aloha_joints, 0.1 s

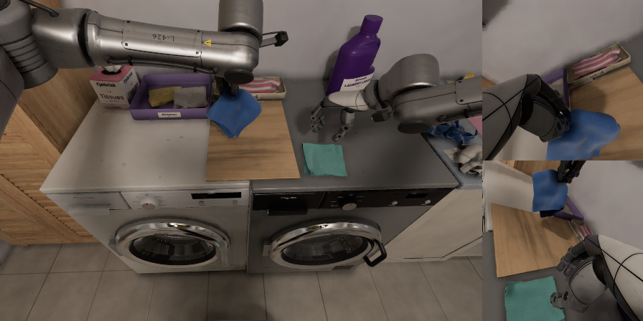R joints 104 75 -126 120 63 -13 39, 620 -238 113, 4 4 -100, 70 72 5, 39, tips 14 23 134, 25 79 135, 7 78 135, -11 79 132. L joints 93 38 -82 106 61 -93 108, 682 23 204, 0 0 -100, -94 -35 0, 0, tips 18 -47 132, 25 -61 135, 6 -63 135, -11 -59 132. Torso joints 705. Base. Head 0 49. Camera 134 -2 551, 66 0 -76, 0 -100 0
[1.624, 0.660, -1.423, 1.846, 1.066, -1.616, 1.883, 0.00, 0.018, -0.047, 0.132, 0.025, -0.061, 0.135, 0.006, -0.063, 0.135, -0.011, -0.059, 0.132, 1.811, 1.304, -2.199, 2.098, 1.092, -0.222, 0.681, 0.38, 0.014, 0.023, 0.134, 0.025, 0.079, 0.135, 0.007, 0.078, 0.135, -0.011, 0.079, 0.132, 0.705, 0.000, 0.000, 0.000, 0.000, 0.851]

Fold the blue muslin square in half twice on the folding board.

[1.624, 0.660, -1.423, 1.846, 1.067, -1.616, 1.883, 0.00, 0.019, -0.061, 0.126, 0.023, -0.051, 0.131, 0.006, -0.057, 0.133, -0.011, -0.059, 0.132, 1.811, 1.304, -2.200, 2.098, 1.092, -0.222, 0.681, 0.38, 0.014, 0.022, 0.134, 0.025, 0.079, 0.135, 0.007, 0.078, 0.135, -0.011, 0.080, 0.132, 0.705, 0.000, 0.000, 0.000, 0.001, 0.852]
